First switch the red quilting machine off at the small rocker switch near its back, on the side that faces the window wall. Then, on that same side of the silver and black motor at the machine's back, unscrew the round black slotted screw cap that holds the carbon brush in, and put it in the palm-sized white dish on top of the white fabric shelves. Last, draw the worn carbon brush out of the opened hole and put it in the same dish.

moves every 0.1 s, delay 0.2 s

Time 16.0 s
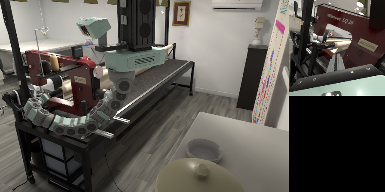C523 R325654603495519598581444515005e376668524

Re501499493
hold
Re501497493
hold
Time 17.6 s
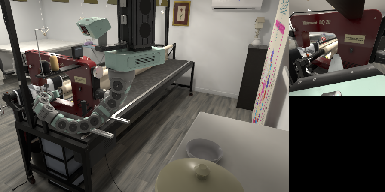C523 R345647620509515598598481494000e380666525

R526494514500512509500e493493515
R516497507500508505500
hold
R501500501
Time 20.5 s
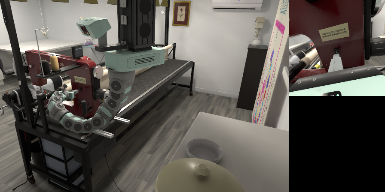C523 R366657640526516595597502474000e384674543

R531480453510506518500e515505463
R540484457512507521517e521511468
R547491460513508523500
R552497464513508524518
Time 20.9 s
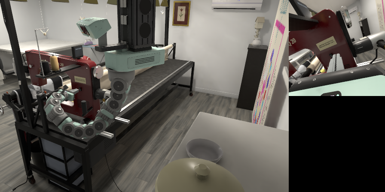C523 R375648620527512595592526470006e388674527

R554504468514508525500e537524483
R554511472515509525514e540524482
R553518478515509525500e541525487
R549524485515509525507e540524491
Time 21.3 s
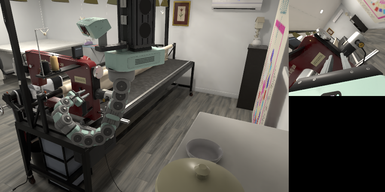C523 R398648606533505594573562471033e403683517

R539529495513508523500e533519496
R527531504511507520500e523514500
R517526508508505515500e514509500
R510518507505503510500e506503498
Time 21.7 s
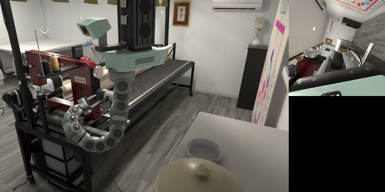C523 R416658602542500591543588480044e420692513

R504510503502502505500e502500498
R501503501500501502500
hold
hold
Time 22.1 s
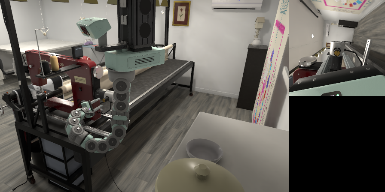C523 R420665604546499589531594485044e424695513

hold
R505500509
R511500518
R514501523
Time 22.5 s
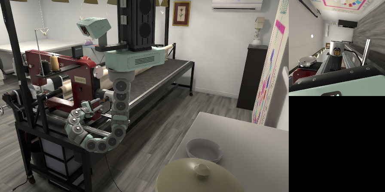C523 R420665605546500589530594484044e424695513

R513500523e505500509
R510500520e503498507
R508500515e503499506
R504499509
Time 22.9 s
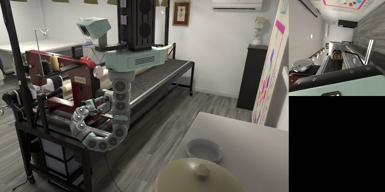C523 R426665614547500589530594484044e425695517

hold
hold
R500500499500499500460
R500500500500500500460
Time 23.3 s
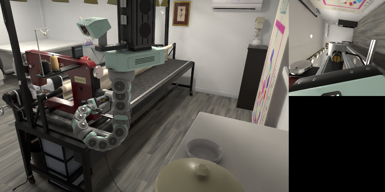C523 R427665617546500589530594484044e426695519

R500500500500500500460
hold
R500501500500500500460
hold
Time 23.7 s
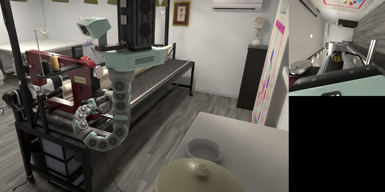C523 R427665617546500589530594484036e426695519

hold
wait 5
R500500500494500489500
R500500500487500476500e496491489
R500500500481500465500
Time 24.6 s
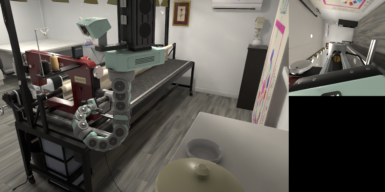C523 R427665617546500589530594484030e426695519

R500500500477500456500e493481481
R499500500475500452500e494483484
R499500500474500452500e497492493
R499500500475500452500e500499499
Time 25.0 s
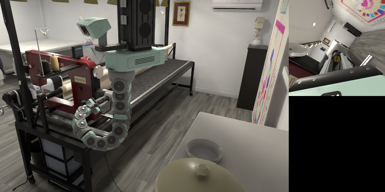C523 R427665617546500589570562464030e424689513

R499500500475500452500e500498498
R499500500474500452500e500498498
R499500500474500452500e500500499
R499500500474500452500e501501500
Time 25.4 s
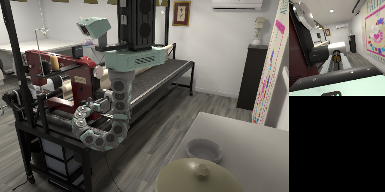C523 R427665617546500589588485455030e423687511

R499500500475499452500e501501500
R499500500475499452500e501501500
R499500500474500452500e500499499
R499500500474500452500e500498498
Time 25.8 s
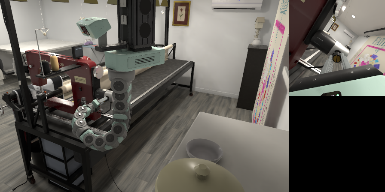C523 R427665617546500589551418474030e424687511

R499500500475500452500e501499498
R499500500474500452500e501500499
R499500499474500452500e501501500
R499500499475499452500e501502500
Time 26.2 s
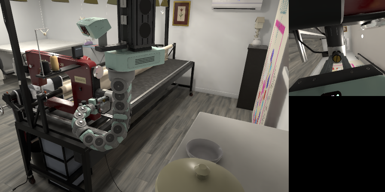C523 R427665617546500589473405514030e423686511

R499500499474500452500e501501499
R498500498474500452500e500501500
R498500498474499452500e502501499
R498500498474500452500e500498497
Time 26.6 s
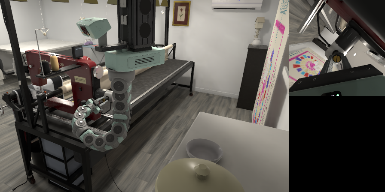C523 R427665617546500589424448540030e423687511

R498500498475500453500e499495495
R499500498479499461500e500497497
R499500498485500471500
R499500498492500484500
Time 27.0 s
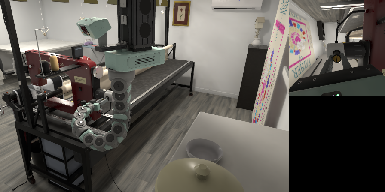C523 R427665617546500589414526544030e423686510

hold
hold
R498500498500500500510
R499500498500500500508
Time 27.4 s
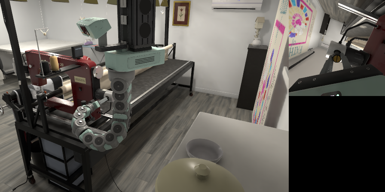C523 R427665617546500589426555538030e423685509

hold
hold
R499500500501500502500
R500500501506500511500
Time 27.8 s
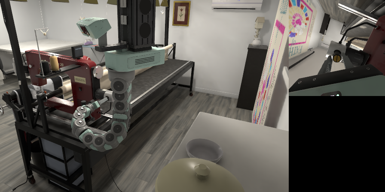C523 R426665616546500589426555538038e423685509

R500500501512500523500
R501500500518500535500
R500500500523500543500
R500500501525500547500e505518520
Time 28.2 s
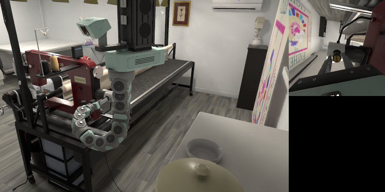C523 R426665616546500589415531543038e424688511

R500500501525501548500
R500500500525501548500
R500500500525501548500e504510519
R501500500525500548500e501503509
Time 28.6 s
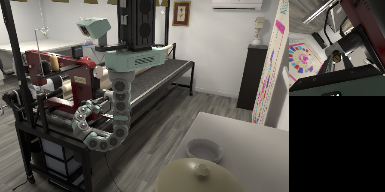C523 R426665616545500589421454540038e426696519

R500500501525500549500e499499501
R500500501525500549500e499500502
R500499500525501548500e499501502
R501500500525501548500e499499499
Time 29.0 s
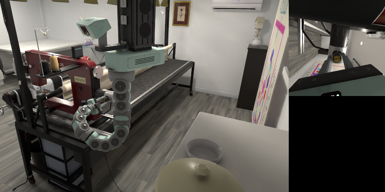C523 R426665617545500589477404512038e428698524

R500501500525500548500e499498497
R500500500526500548500e501501501
R500499500526500548500e500501501
R500500501525500548500e499499499
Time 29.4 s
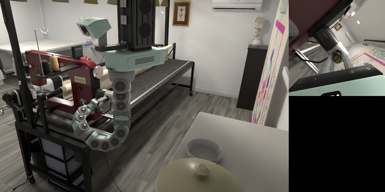C523 R427665617546500589546414477038e428698524

R500501501525500548500e500499499
R500500500526500548500e500500500
R500500500526500549500e501500500
R500500500525500549500e500500501
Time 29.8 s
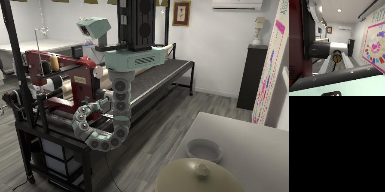C523 R427665617546500589587479455038e428698525

R500500500525500548500e500500500
R500500500526500548500e500499497
R501500501525500546500e501501501
R500500501521500539500e501500500
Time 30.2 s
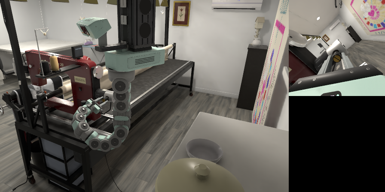C523 R427665617546500589573557462038e427698525

R500500500516500529462
R500500499508500516500e501501501
hold
R500500500500500501500
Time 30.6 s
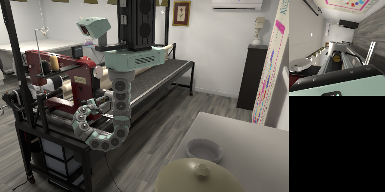C523 R427665617546500589532593484038e428699526

hold
hold
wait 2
R500500500494500489500
R500500500488500476500e498495489
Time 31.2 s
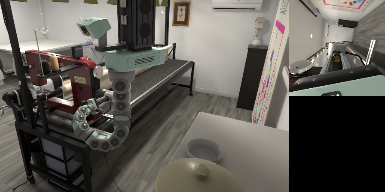C523 R427665617546500589530594484030e428699525

R500500500481500465500
R500500500477500457500e494486479
R500500500475500453500
R500500500474500452500e493481478
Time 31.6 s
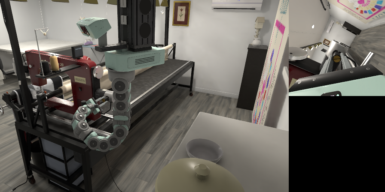C523 R427665617546500589564569467030e427696521

R499500499474500452500
R499500499475500452500
R499500499474499452500e499493493
R499500499474500452500e499498498
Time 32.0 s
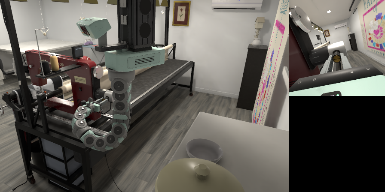C523 R427665617546500589589495454030e424689513

R499500499475500452500e500499499
R499500499475500452500e500500500
R499500499474500452500e500501500
R499500499474500452500e500502501
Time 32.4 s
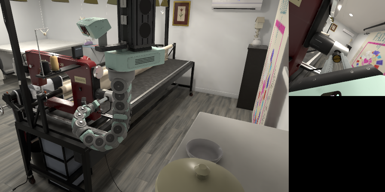C523 R427665617546500589558424470030e424687511

R499500499475500452500e501502501
R499500499475500452500e501501500
R499500499474500452500e500498498
R499500499474500452500e500498498
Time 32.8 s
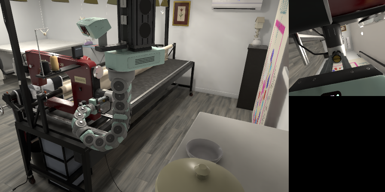C523 R427665617546500589490401505030e424687511

R499500499474499452500e501499498
R498500498475499452500e501501499
R498500498475500452500e500501499
R498500498474500452500e501501499
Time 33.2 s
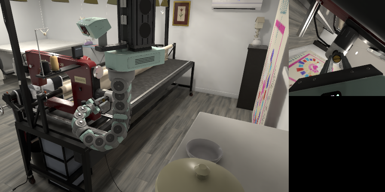C523 R427665617546500589429440537030e424687511

R498500498474499452500e502503500
R498500498475499453500e501500498
R498500497479500461500
R499500498485500471500
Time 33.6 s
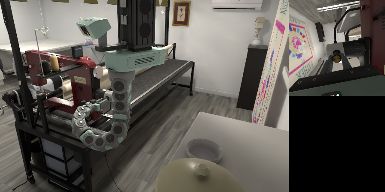C523 R427665617546500589412517545030e423687511

R500500500492500484500
hold
hold
R500501500500499500500
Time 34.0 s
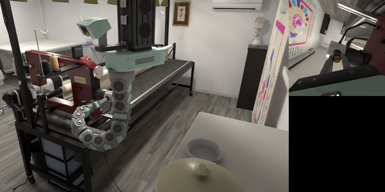C523 R426665616546500589426555539030e423684508

hold
R500500500
R499499499
R495500491
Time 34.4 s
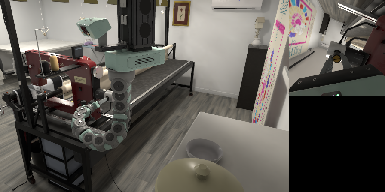C523 R426665616545500589425555538030e423684508

R491500482
R489500478
R490500480
R494499488
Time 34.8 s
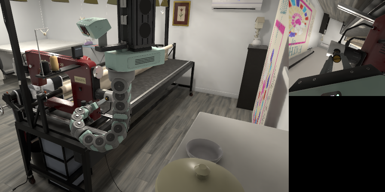C523 R424665611545500589425555538030e424685506

hold
hold
hold
R494498491502497503500
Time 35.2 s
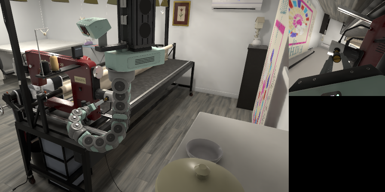C523 R421665607545500589425555538030e424685503

R487496480506492507500
R480493466510486511500
R475490457512482515500
R473489452512480517500e539521490
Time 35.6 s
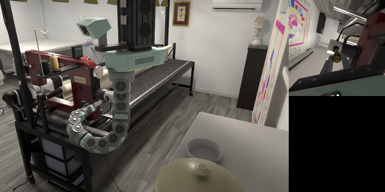C523 R418664601538498593419547534030e427686501

R473489452511480517500e535521496
R473489449510479518500
R473487442508477522500
R475485435506473525500
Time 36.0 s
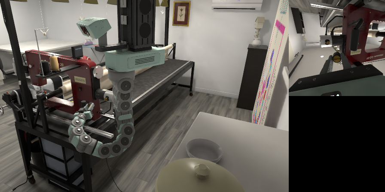C523 R406659580509488599403520512030e445693495

R479483429503471526500
R485481425500470525500
R492479424496470524500
R499478425493470522500
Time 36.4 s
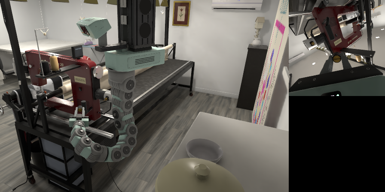C523 R397653551475480595405484472030e459697492

R506477426490471519500e535489481
R513477427488473515500
R520477428486474511500
R525475430485475509500
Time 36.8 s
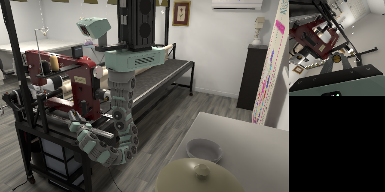C523 R398643519443479579435453440030e473695486

R531476432483475506500
R535476435481475504500
R540476437478475502500e557461486
R543475440476475501500e559457491
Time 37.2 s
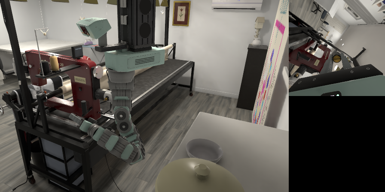C523 R410633489418490557465431436030e491684476

R546476442472475498500e559453496
R547477445470475496500e557451502
R548477448468477493500
R547478451467478490500
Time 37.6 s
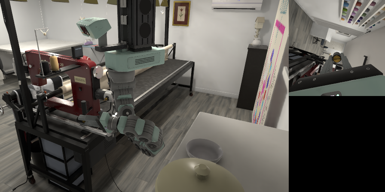C523 R430623464403507524483411458030e516666471

R547478453467479487500
R548479454468479485500
R551478453469480482500
R553477452470481479500
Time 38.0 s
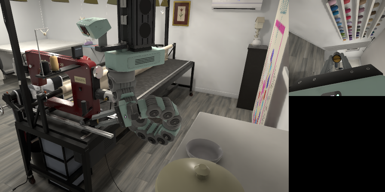C523 R451614443405527484473404498030e537644476

R556475451471481476500
R559474450474481474500e511452520
R563473449477480472500
R564472450479480472500
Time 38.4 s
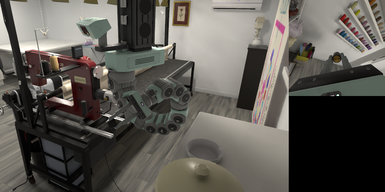C523 R474604423426540446441423524030e548624484

R564471451481479471500
R565471452484478471500
R565471455487476471500
R563472457489475472500e473486480
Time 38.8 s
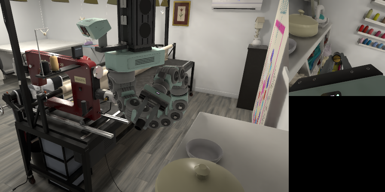C523 R502592403464544418409462520030e548607487

R558476461492473475500e465492471
R554480465496472478500
R543488474499473484500
R528494484502475492500e449502458
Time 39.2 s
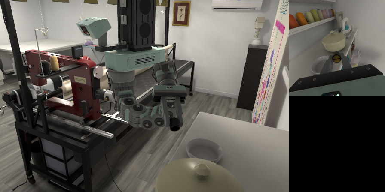C523 R529582385511538408401500488030e537601478

R519498490503477497500e445501456
R516500492504478499500e435499457
R513503499505477504500e427491459
R509507507506477511500e424479463
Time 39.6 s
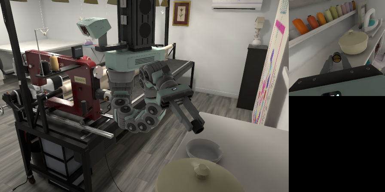C523 R542580378544539419411511457030e517601461

R505511511507479514500e428470469
R501510511506483513500
R498507509504489509500e463475488
R498503505502494504500e481486496
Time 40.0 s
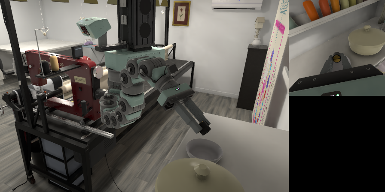C523 R546582381557553438426502433030e490593446

R497501501501498502500
R498501499
hold
hold
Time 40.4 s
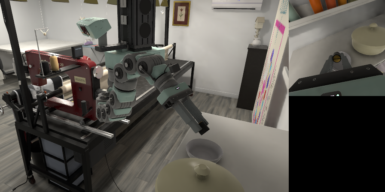C523 R546583383558559444431500428030e480586443

hold
R503508497502500501500e498498500
R508517494504500503500
R511525493505500505500
R513529493505500506500
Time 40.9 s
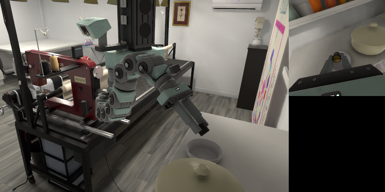C523 R547585382558560445431500428030e480585443

R510525494503500504500
R506521496502500502500
R502516499
R501510500
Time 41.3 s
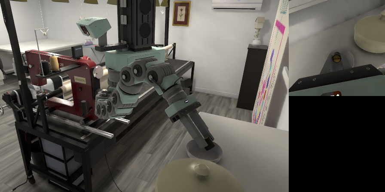C523 R551596379554567449431500428030e483585441

R500505500
hold
hold
hold
